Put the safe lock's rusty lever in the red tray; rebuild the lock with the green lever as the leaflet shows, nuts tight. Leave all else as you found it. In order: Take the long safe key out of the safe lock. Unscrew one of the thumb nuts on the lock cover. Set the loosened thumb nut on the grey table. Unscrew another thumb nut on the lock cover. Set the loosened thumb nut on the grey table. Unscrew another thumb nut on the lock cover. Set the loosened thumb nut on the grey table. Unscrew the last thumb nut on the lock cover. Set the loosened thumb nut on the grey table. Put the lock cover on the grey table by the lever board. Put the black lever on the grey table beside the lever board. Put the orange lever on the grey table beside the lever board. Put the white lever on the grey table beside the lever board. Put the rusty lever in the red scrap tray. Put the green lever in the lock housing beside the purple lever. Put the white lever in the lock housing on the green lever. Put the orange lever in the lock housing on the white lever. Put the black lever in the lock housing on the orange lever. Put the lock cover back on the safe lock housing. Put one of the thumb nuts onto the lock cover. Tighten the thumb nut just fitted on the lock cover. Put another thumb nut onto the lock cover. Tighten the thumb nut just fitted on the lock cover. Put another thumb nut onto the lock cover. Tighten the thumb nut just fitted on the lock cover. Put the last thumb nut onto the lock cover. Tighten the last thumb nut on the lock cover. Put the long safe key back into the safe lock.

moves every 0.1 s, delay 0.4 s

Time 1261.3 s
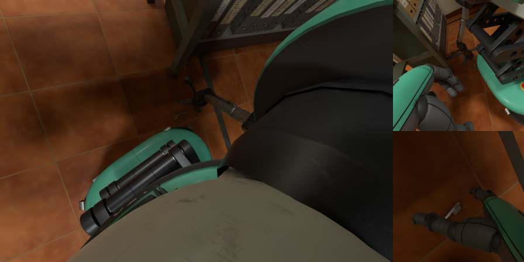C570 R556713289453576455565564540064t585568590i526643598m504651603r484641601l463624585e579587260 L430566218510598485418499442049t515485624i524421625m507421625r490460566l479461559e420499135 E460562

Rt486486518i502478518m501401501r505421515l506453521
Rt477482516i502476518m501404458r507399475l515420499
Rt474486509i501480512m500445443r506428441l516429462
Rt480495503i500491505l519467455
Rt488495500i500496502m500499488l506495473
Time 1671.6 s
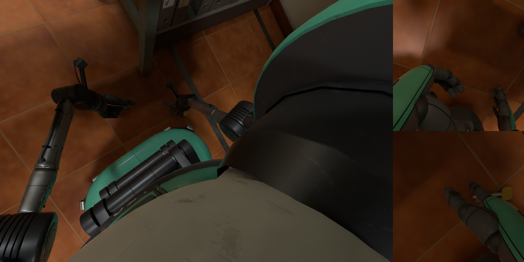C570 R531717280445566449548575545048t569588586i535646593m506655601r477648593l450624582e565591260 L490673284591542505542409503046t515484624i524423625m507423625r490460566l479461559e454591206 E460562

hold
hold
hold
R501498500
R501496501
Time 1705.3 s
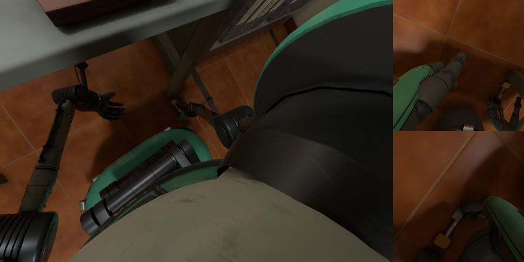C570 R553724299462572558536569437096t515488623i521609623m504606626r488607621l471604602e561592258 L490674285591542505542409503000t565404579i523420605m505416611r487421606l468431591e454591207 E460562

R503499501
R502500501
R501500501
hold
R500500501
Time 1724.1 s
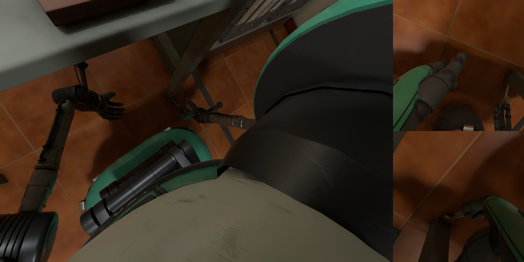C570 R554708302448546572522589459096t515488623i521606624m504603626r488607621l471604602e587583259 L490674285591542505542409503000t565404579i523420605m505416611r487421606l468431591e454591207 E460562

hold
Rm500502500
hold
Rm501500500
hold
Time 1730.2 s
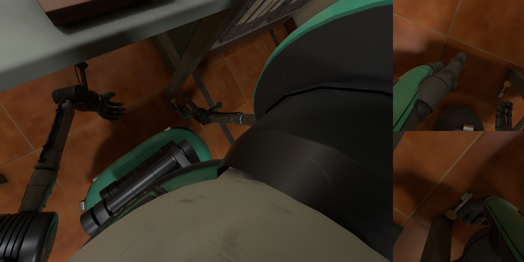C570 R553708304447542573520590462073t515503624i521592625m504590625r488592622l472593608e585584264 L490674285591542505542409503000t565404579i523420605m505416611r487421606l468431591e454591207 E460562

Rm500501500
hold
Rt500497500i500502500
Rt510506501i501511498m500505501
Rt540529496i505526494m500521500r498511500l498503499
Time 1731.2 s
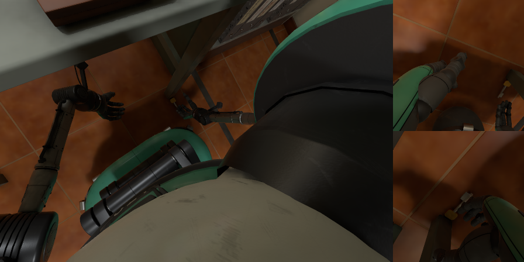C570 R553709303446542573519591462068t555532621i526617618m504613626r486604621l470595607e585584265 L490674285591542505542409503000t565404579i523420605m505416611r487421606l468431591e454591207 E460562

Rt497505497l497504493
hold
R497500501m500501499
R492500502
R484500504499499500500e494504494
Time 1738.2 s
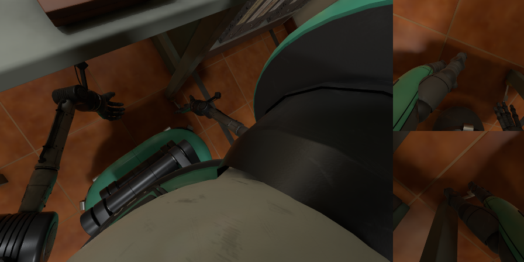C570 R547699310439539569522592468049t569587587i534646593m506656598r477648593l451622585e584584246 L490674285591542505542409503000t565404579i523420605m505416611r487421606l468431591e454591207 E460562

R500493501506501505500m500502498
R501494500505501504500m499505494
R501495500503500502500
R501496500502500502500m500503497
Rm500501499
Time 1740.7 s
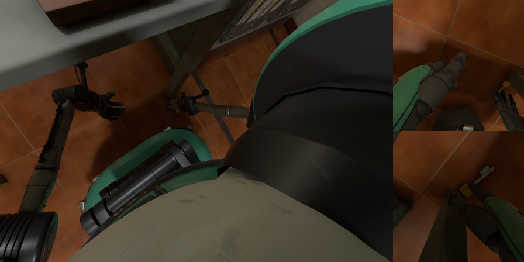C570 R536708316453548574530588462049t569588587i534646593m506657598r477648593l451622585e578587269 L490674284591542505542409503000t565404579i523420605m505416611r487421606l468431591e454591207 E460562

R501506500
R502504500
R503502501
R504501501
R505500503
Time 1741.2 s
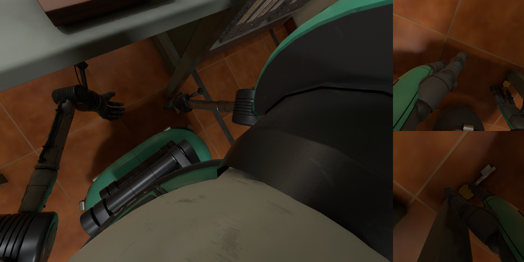C570 R535713317455552573532585459049t569588587i534646593m506657598r477648593l451622585e569589271 L490674284591542505542409503000t565404579i523420605m505416611r487421606l468431591e454591207 E460562

R505500503
R506499503
R506499503
R507500503
R507500503
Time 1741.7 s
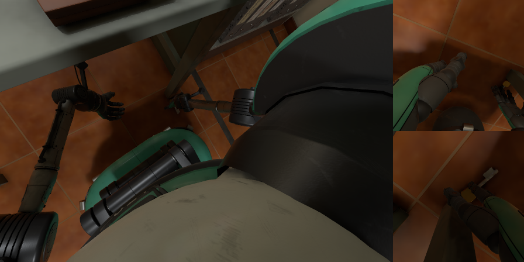C570 R537714318455552573532585459049t569588587i534646593m505657598r477648593l451622585e568589271 L490674284591542505542409503000t565404579i523420605m505416611r487421606l468431591e454591207 E460562

R506499503
R506499503
R504499502
R503500501
R502499501
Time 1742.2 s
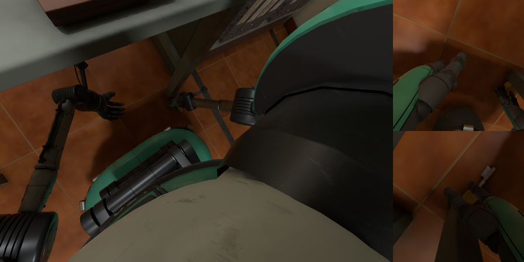C570 R541714320455552573532585459049t569588587i534646593m505657598r477648593l451622585e570589271 L490674284591542505542409503000t565404579i523420605m505416611r487421606l468431591e454591207 E460562

R500498500
R500496499
R500493497
R502491496
R504495494498498498500
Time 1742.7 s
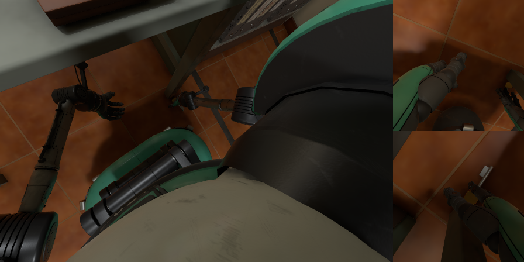C570 R542713320455552573532585459049t569588587i534646593m505657598r477648593l451622585e571589272 L490674284591542505542409503000t565404579i523420605m505416611r487421606l468431591e454591207 E460562

R507500493496497497500
R508502494495497497500
R506502492495497497500e499494521
R504502492495497497500e493492531
R507503493496497497500e487491534
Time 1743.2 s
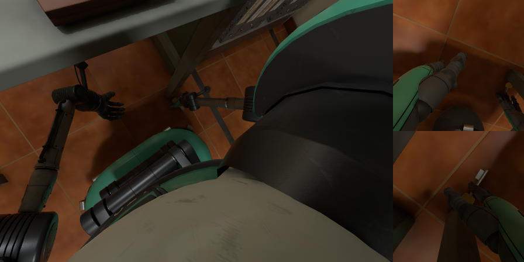C570 R544711318455555570535583457049t569588587i534646593m506657598r477648593l451622585e577586275 L490674284591542505542409503000t565404579i523420605m505416611r487421606l468431591e454591207 E460562

R509504493496497496500e482492532
R509503493495497496500e477493529
R509504493494497496500e473495523
R509503497496498497500e475497517
R505501501498499498500e485498509
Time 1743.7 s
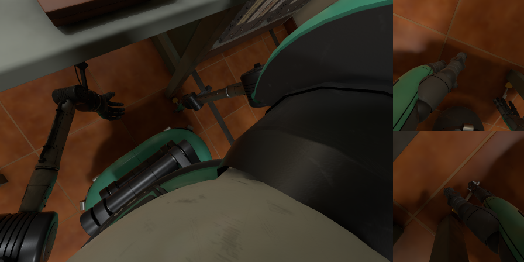C570 R547713313455563563542578453049t569588587i534646593m506657598r477648593l451622585e573582289 L490674284591542505542409503000t565404579i523420605m505416611r487421606l468431591e454591207 E460562

R502500502e494499504
hold
hold
hold
R499500499
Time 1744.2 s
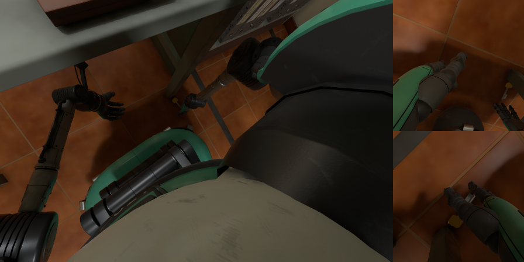C570 R551715311456568558547573450049t569588587i534646593m506657598r477648593l451622585e564581296 L490674285591542505542409503000t565404579i523420605m505416611r487421606l468431591e454591207 E460562

R497500498499502501500
R495501497498504503500
R494502496496506504500
R493502496496507505500
R491501496495508505500
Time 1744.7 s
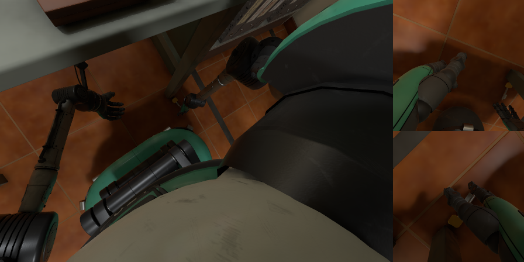C570 R550715311456568558546573449049t569588587i534646593m506657598r477648593l451622585e564581296 L490674284591542505542409503000t565404579i523420605m505416611r487421606l468431591e454591207 E460562

R491501497494510506500
R492500500494511507500
R496499502494512507500
R498498505494513507500
R501497508494514507500
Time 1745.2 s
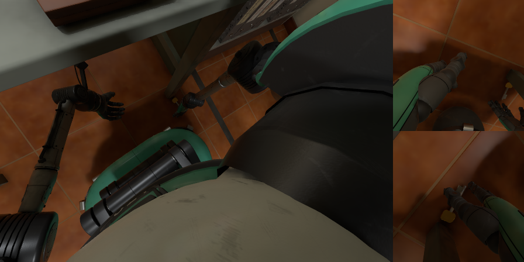C570 R546716309458570558532571438049t569588587i534646593m506657598r477648593l451622585e566581294 L490674284591542505542409503000t565404579i523420605m505416611r487421606l468431591e454591207 E460562

R505496511495514507500
R511494515495514507500
R517493517495514506500e516498490
R522491519496514505500e516498490
R529490519496514504500e516497491
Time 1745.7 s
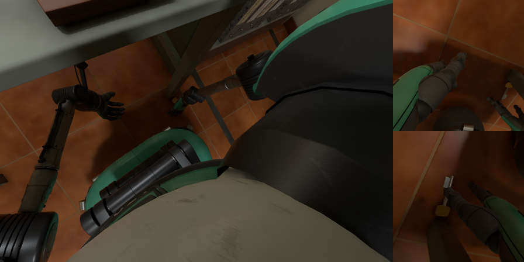C570 R546715312464571560506566425049t569588587i534646593m506657598r477648593l451622585e572582289 L490674284591542505542409503000t565404579i523420605m505416611r487421606l468431591e454591207 E460562

R532488520497514504500e516496492
R536488519497514504500e516496493
R538487518497513503500e515495493
R539486516498512502500e514495494
R539485514498511501500e513494494
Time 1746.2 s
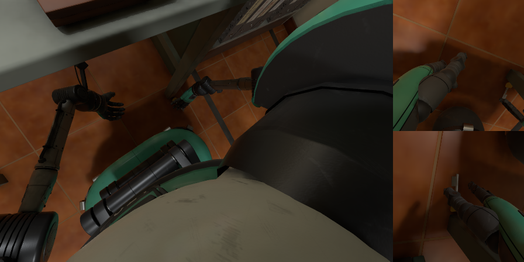C570 R559711322474574562480559422049t569588587i534646593m506657598r477648593l451622585e580581285 L490674285591542505542409503000t565404579i523420605m505416611r487421606l468431591e454591207 E460562

R538485512498510501500e512494495
R536486510498509501500e511495495
R533487508499508500500e510495496
R528488506499507500500e509495496
R522490505500506500500e507496497
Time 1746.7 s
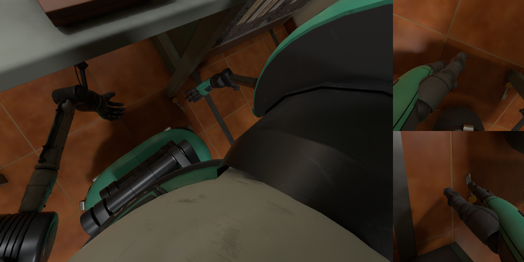C570 R580703331485576563461554425049t569588587i534646593m506657598r477648593l451622585e588578282 L490674285591542505542409503000t565404579i523420605m505416611r487421606l468431591e454591207 E460562

R517493503500504500500e505497498
R511494502500503500500e503498499
R506497500e502499499
R502499500
hold
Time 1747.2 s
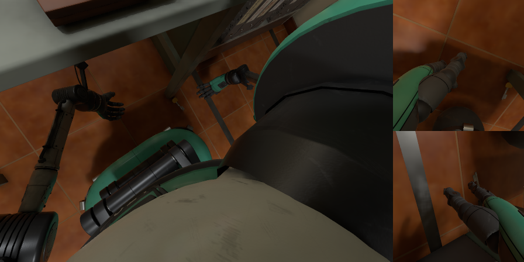C570 R594698334492577563453553429049t569588587i534646593m506657598r477648593l451622585e592575281 L490674284591542505542409503000t565404579i523420605m505416611r487421606l468431591e454591207 E460562

hold
hold
R499500499500499500500
R494503496500497500500
R484508491501492500500
R472512485503487500500e494509487
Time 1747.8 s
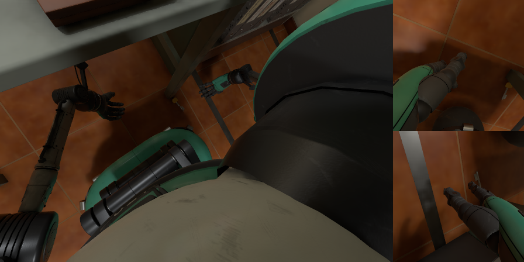C570 R596697334493577563452552430049t569588587i534646593m506657598r477648593l451622585e592575281 L490674285591542505542409503000t565404579i523420605m505416611r487421606l468431591e454591207 E460562

R460516479505482500500e492512480
R452517475507477500500e490514477
R445515475510474499500e487515474
R442511477513473499500e485514470
R442506479516472498500e483514467
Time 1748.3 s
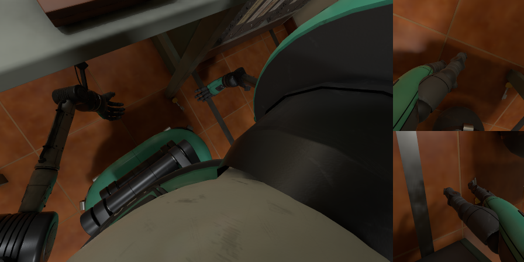C570 R584702328481575564465555424049t569588587i534646593m506657598r477648593l451622585e590579276 L490674285591542505542409503000t565404579i523420605m505416611r487421606l468431591e454591207 E460562

R446502483518473497500e482512466
R452496488519474496500e482510466
R460492492519477495500e482507467
R468490496518480494500e483505470
R476490498516484493500e485503474
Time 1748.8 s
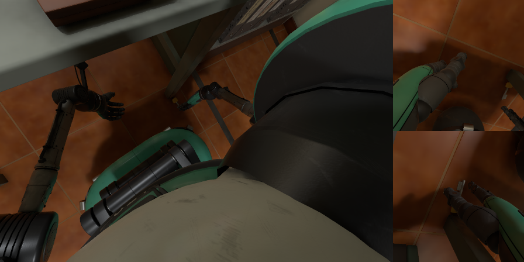C570 R553706316451560564504574433049t569588587i534646593m506657598r477648593l451622585e582586260 L490674284591542505542409503000t565404579i523420605m505416611r487421606l468431591e454591207 E460562

R484490499513488493500e488501479
R490492499510492495500e491500485
R494495500506495497500e494500491
Re497501496
R499499500501500500500
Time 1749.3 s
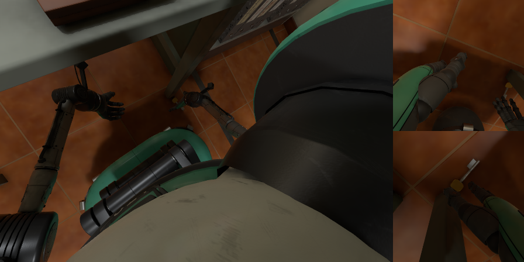C570 R537701313435548560532588464049t569588587i534646593m506657598r477648593l451622585e574588245 L490674284591542505542409503000t565404579i523420605m505416611r487421606l468431591e454591207 E460562

hold
hold
hold
hold
R501500500
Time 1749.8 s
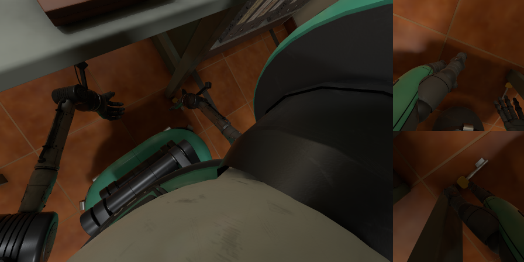C570 R535700313434546560535589471049t569588587i534646593m506657598r477648593l451622585e572588243 L490674285591542505542409503000t565404579i523420605m505416611r487421606l468431591e454591207 E460562

hold
R501500500
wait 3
R499506504499502502500e504501514
R499512508498503504500e506502529
R498518510499503503500e499504534
R497520508e488506531
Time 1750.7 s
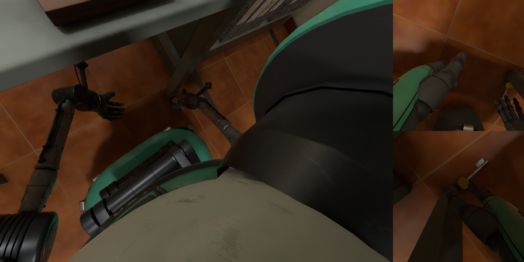C570 R536700313434546560535589471049t569588587i534646593m506657598r477648593l451622585e573588243 L490674284591542505542409503000t565404579i523420605m505416611r487421606l468431591e454591207 E460562

R497518506
R498515506
R498512504
R499508502
R501505502
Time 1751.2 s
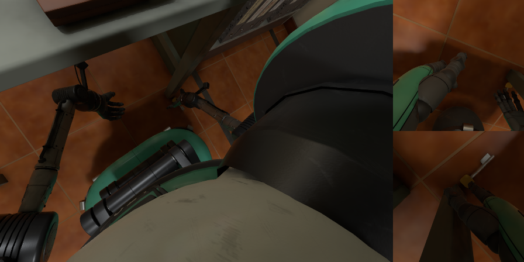C570 R534707317435544562531590469049t569588587i534646593m506657598r477648593l451622585e570590258 L490674284591542505542409503000t565404579i523420605m505416611r487421606l468431591e454591207 E460562

R502502503
R503501503
R504500503
R503500503
R503500502
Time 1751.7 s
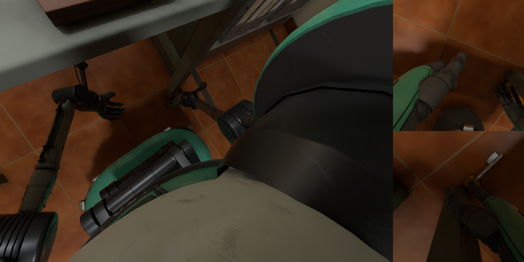C570 R534712319435544562531590469049t569588587i534646593m506657598r477648593l451622585e562592263 L490674284591542505542409503000t565404579i523420605m505416611r487421606l468431591e454591207 E460562

R502499502
R502499501
R501498500
R500496498
R502491497
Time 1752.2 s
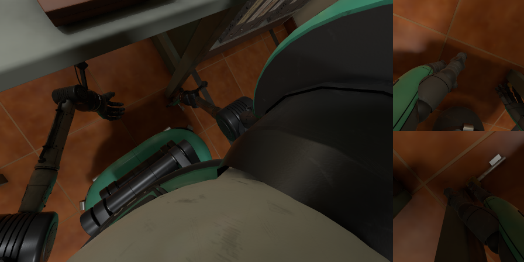C570 R536712320435544562531590468049t569588587i534646593m505657598r477648593l451622585e562592264 L490674284591542505542409503000t565404579i523420605m505416611r487421606l468431591e454591207 E460562

R505489495499500500500
R507493494498500498500
R508499494497500496500
R510503494496500494500
R513504493495500493500
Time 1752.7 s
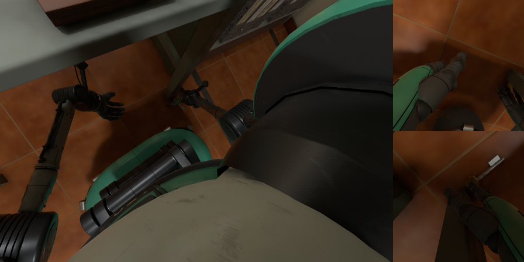C570 R537710320435544561531590468049t569588587i534646593m505657598r477648593l451622585e569591260 L490674284591542505542409503000t565404579i523420605m505416611r487421606l468431591e454591207 E460562

R514505492495500493500
R514505492495500492500
R514506492495500492500
R514506493495500492500
R513506493496500493500
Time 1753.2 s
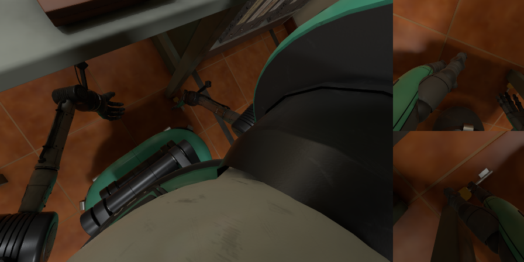C570 R542711316439555558540584462049t569588587i534646593m506657598r477648593l451622585e573590259 L490674284591542505542409503000t565404579i523420605m505416611r487421606l468431591e454591207 E460562

R511505495497501494500
R506503496
R502501499499500499500
hold
hold
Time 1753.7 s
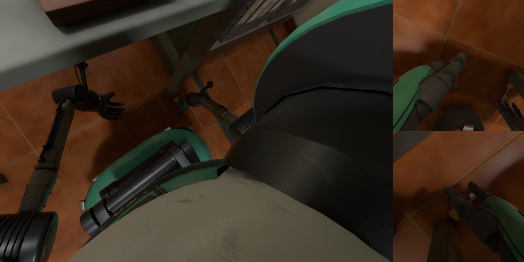C570 R550714312447567553550574456049t569588587i534646593m506657598r477648593l451622585e570590257 L490674284591542505542409503000t565404579i523420605m505416611r487421606l468431591e454591207 E460562

hold
hold
R500503501
R500507502
R500508502
R500506501
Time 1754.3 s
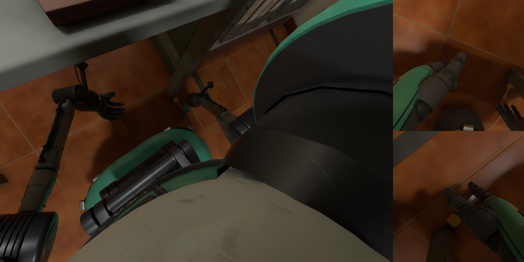C570 R551715312449569552552573455049t569588587i534646593m506657598r477648593l451622585e570590258 L490674284591542505542409503000t565404579i523420605m505416611r487421606l468431591e454591207 E460562

R499504500
R498503500
R497501501
R498500501
hold
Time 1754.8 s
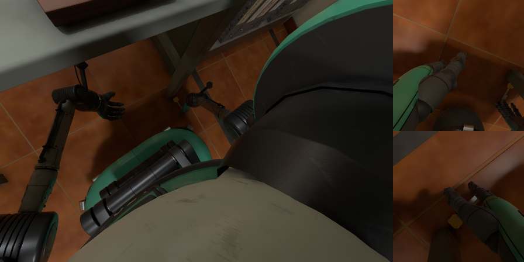C570 R551718312449568552551573455049t569588587i534646593m506657598r477648593l451622585e566591263 L490674284591542505542409503000t565404579i523420605m505416611r487421606l468431591e454591207 E460562

R499500500
hold
hold
R499500501
R498500502
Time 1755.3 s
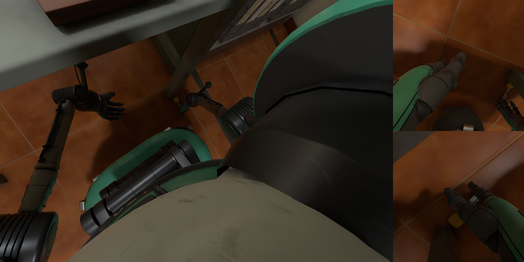C570 R550719313449568552552573455049t569588587i534646593m506657598r477648593l451622585e565591264 L490674284591542505542409503000t565404579i523420605m505416611r487421606l468431591e454591207 E460562

R497500502
R496500502
R495500501
R495500501
R495499501
R495499502
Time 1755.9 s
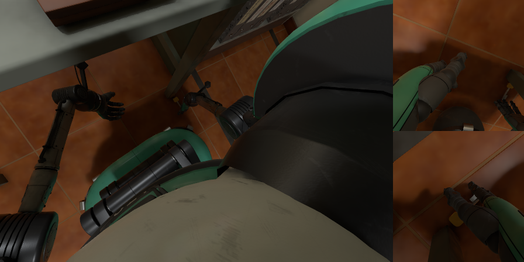C570 R549719313449569552552573455049t569588587i534646593m506658597r477648593l451622585e564591265 L490674284591542505542409503000t565404579i523420605m505416611r487421606l468431591e454591207 E460562

R496499502m499499502
R497499502
R498500502
R499500502m500498502
R498500502
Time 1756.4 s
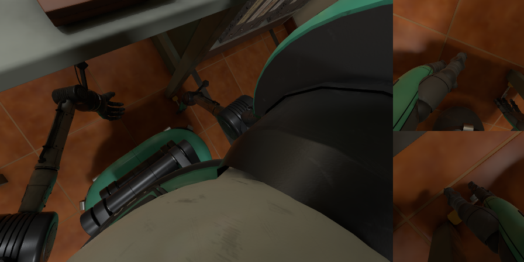C570 R546719314449569552552573455049t569588587i534646593m506658597r477648593l451622585e563592265 L490674285591542505542409503000t565404579i523420605m505416611r487421606l468431591e454591207 E460562

R498500502
hold
R498499502m501499500
hold
hold
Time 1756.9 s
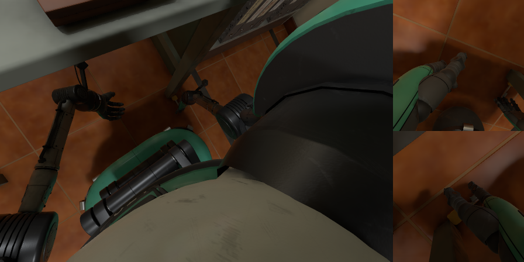C570 R546719315449569551552572454049t569588587i534646593m505657598r477648593l451622585e562592266 L490674285591542505542409503000t565404579i523420605m505416611r487421606l468431591e454591207 E460562

R499497501502500503500m501499500
R500496500503499505500m502499499
R502495500504499506500m501500499
R503494500504499506500m501500498
R503493499503499507500m501501497
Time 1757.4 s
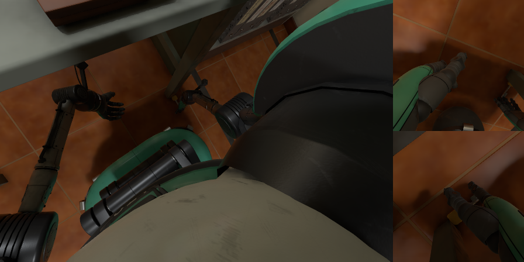C570 R546719315449569551551572454049t569588587i534646593m505657597r477648593l451622584e562592266 L490674284591542505542409503000t565404579i523420605m505416611r487421606l468431591e454591207 E460562

R503492499503499508500m502501496
R504493499503499507500m501502496
R503494498503498506500m501502495
R503493497502498506500m501502494
R503492498502499506500m501503494
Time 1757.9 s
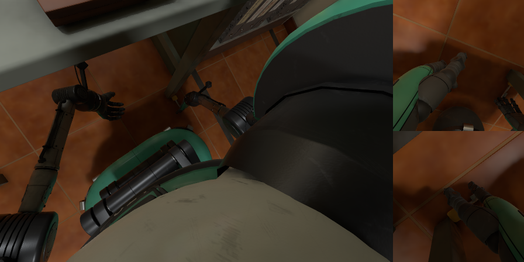C570 R547716314441561553544579458049t569588587i534646593m506658596r477648593l451622584e568591263 L490674284591542505542409503000t565404579i523420605m505416611r487421606l468431591e454591207 E460562

R505492498502499506500m500499500
R504492498502498506500m499498505
R504492498502498506500m499497506
R503492498503499505500
R502491499503499505500
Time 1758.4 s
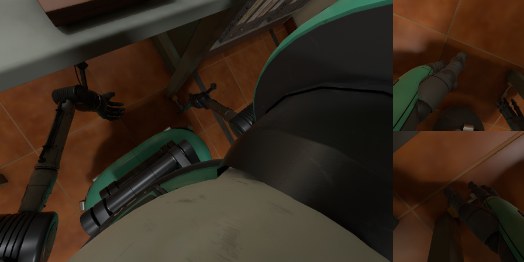C570 R549712313434552554536585462051t569588587i534646593m507660591r477648593l451622584e572590260 L490674284591542505542409503000t565404579i523420605m505416611r487421606l468431591e454591207 E460562

R502491498502499504500e509497493
R502490500503500504500
R503490499503501504500
R501490500503501504500
R502491500503500504500
